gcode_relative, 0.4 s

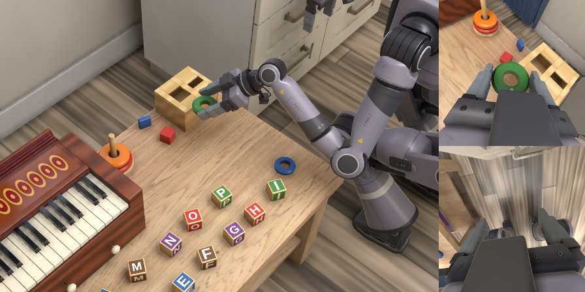R 402 30 147, 0 0 -100, 0 -100 0, 94. L 422 517 140, 61 50 -61, 64 -77 1, 69. Camera -296 1362 1334, 39 -50 -78, -75 -66 5

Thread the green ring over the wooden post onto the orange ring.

T2 G91 G1 X41.3 Y85.3 Z16.9 A0.1 B-0.1 C6.7 S58.9
